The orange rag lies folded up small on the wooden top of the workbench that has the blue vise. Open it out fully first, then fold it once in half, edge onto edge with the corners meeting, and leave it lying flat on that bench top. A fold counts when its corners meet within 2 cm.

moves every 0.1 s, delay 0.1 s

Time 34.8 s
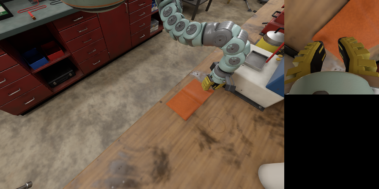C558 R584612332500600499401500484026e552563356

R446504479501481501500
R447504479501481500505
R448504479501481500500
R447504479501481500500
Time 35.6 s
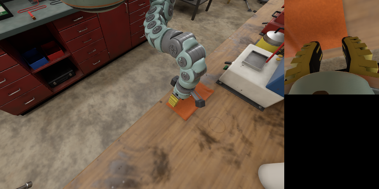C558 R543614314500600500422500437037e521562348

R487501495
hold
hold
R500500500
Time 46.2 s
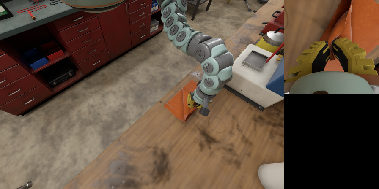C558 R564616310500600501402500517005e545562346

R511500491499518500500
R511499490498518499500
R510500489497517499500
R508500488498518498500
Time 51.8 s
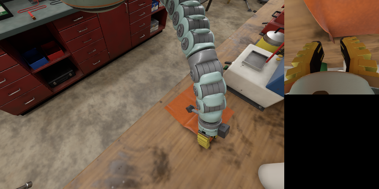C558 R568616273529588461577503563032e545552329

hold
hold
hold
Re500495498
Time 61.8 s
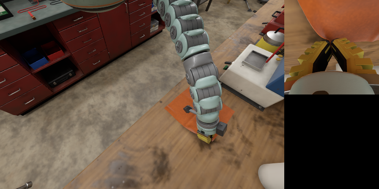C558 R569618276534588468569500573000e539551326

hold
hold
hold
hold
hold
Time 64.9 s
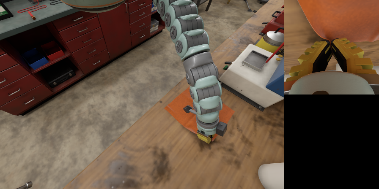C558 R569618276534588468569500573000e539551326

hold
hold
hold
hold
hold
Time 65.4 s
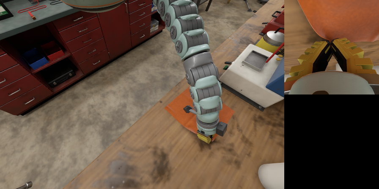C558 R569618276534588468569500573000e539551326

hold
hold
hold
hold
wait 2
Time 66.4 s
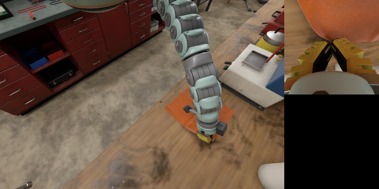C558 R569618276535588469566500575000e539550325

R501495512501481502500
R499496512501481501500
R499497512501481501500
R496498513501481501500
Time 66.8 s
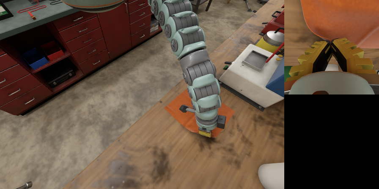C558 R570617282539590481543501590000e535549325

R497499513500481501500
R497499513500481501500
R497499513501481501500
R496499513501481501500
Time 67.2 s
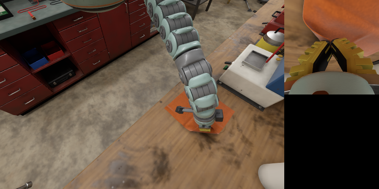C558 R568616287541591492518501598000e532549325

R495499513501481501500
R495498512500481501500
R495499512500481502500
R494499513500481502500
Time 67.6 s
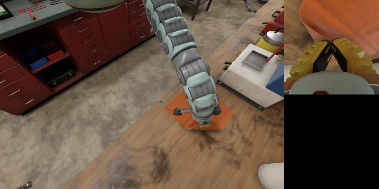C558 R566615293540592503490501599000e530552326

R495499513500481501500
R493499513500482501500
R493499512500481501500
R492498511499481502500
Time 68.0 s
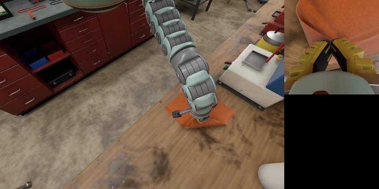C558 R564615298535593513464501593000e530553327

R493498511499481502500
R492499511500481501500
R490499511500481501500
R490499509500481501500
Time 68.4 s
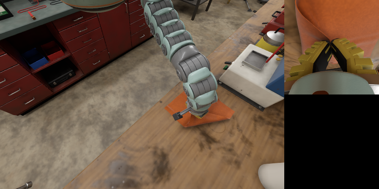C558 R560614302529594521440501580000e530553327

R491499508500482501500
R491499507500482501500
R490499506500481500500
R489499504500481500500
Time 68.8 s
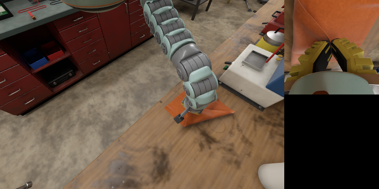C558 R556614306521594527421500561000e529552327

R490499502499481500500
R490500503499481501500
R489501504499481501500
R489502503500481500500
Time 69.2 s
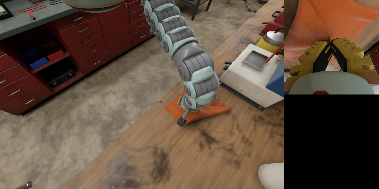C558 R552614307513594531407500537000e530550326

R489502502500481500500
R490503501499481500500
R489503501499482500500
R488504500499482500500
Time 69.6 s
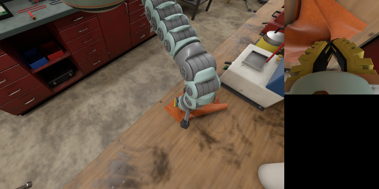C558 R547615308504595532400501510000e531549326

R489504499499481500500
R490505500500481501500
R490505501500481501500
R490506500500482500500
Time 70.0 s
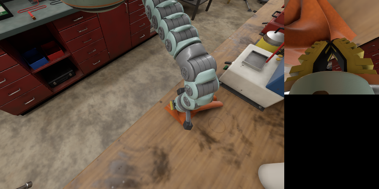C558 R543617308495595531401500483000e532549326

R492506500500483500500
R496504500500489500500
hold
hold
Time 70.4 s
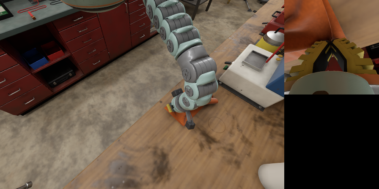C558 R540619308488595529408500461000e533549326

hold
hold
hold
hold
hold
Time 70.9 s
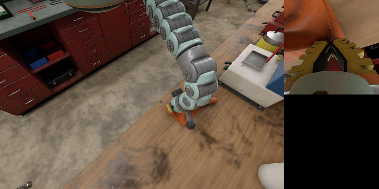C558 R539619308488595529408500461000e533549326

hold
hold
hold
hold
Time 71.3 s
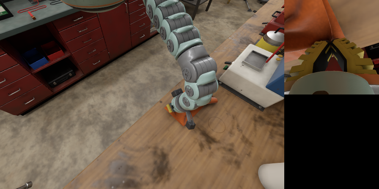C558 R539619308488595529408500461000e533549326

hold
hold
hold
hold
hold
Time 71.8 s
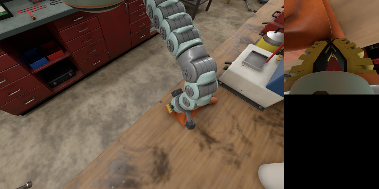C558 R539619308488595529408500461000e533549326

hold
hold
hold
hold
hold
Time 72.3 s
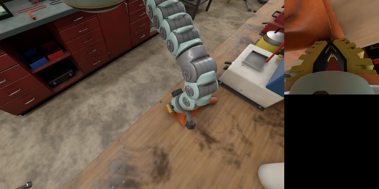C558 R539619308488595529408500461000e533549326

hold
hold
hold
hold
hold
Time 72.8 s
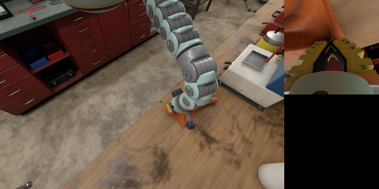C558 R539619308488595529408500461000e533549326

hold
hold
hold
hold
hold
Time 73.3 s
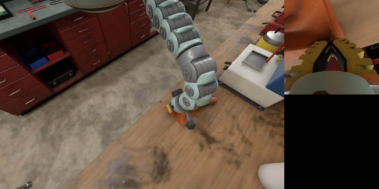C558 R539619308488595529408500461000e533549326

hold
hold
hold
hold
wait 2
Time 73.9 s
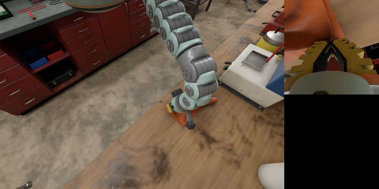C558 R539619308488595529408500461000e533549326

hold
hold
hold
hold
hold
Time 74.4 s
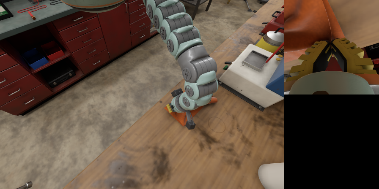C558 R539619308488595529408500461000e533549326

hold
hold
hold
hold
hold
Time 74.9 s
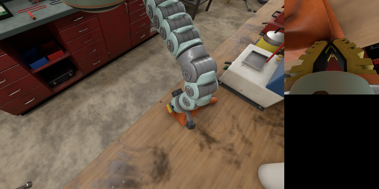C558 R539619308488595529408500461000e533549326

hold
hold
hold
hold
hold
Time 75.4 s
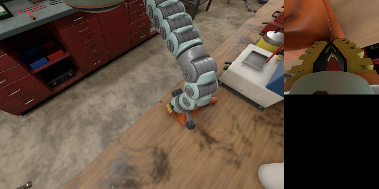C558 R540619308488595529408500461000e533549326

hold
hold
hold
hold
hold
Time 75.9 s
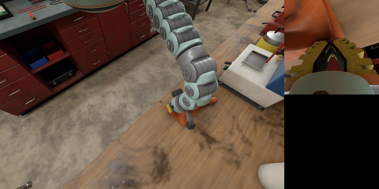C558 R539619308488595529408500461000e533549326

hold
hold
hold
hold
R496503499500496500500
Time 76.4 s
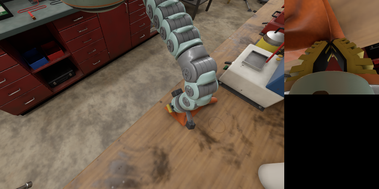C558 R539619308488595529408500461000e533549326

R492505499500491500500
R490507499500489500500
R491505498499490500522
R495504500
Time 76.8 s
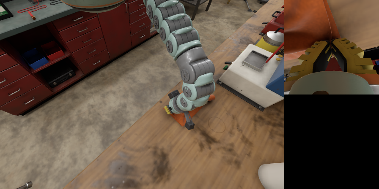C558 R536621307484595527413500450000e532550326

R498501500500498500500
hold
hold
hold
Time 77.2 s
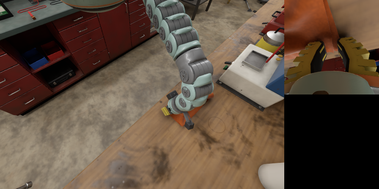C558 R536622307484595526415500447024e532550326

R500499501
R500491501
R500483500
R500479499e497478499
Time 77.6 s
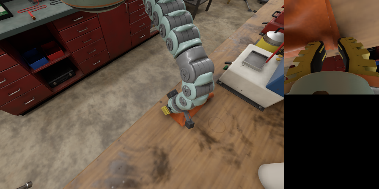C558 R536619308484595526415500447024e532548325

R499481501501500500503
R499489501
hold
R500500501
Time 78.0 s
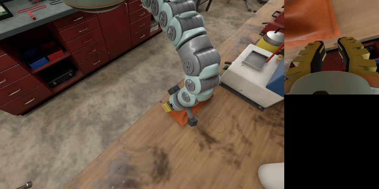C558 R535613307483595526415500447025e531540325

hold
hold
hold
R507497502495501497500e497487505
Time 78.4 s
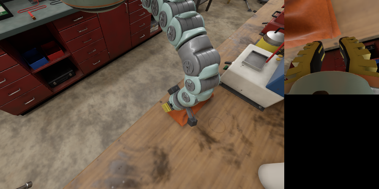C558 R535613308483595527415500447029e531540325

R512493504490502494500e496478512
R507494506492502495500
R502498503496501498500e503488505
R500499500e509489498
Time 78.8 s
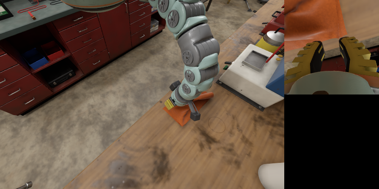C558 R538611309490598518414500449029e530534328

Re511492495
Re509491496
Re510493495
hold
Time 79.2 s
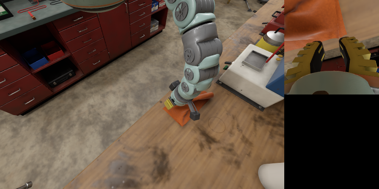C558 R538611309490598517414500449029e533530327

Re507497496
hold
R501500500e506495497
Re505496497
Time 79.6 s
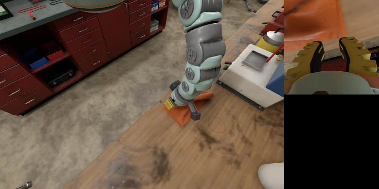C558 R538611309490598517414500449029e536528325

hold
hold
Re502497498
R499500500
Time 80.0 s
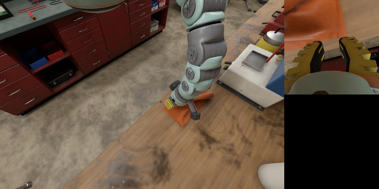C558 R538611309490598517414500449029e537527325

hold
R499500500
hold
hold
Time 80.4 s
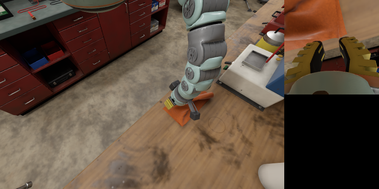C558 R538611309490598517414500449029e538527324

hold
Re502501500
Re503504506
hold
